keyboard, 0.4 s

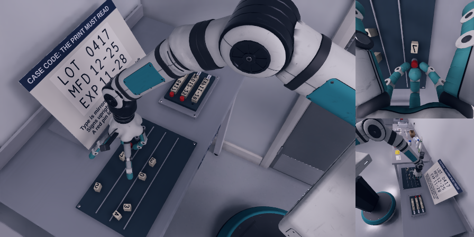R -153 822 440, -4 100 -8, -14 7 99, 90, tips 0 -119 127, 112 -36 129, 12 16 147, 13 -17 94, -19 -6 146. Base. Camera 849, 0 83 55, 100 0 0

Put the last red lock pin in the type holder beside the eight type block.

> d1 x4 middle -3 -5 0 little 5 2 -1
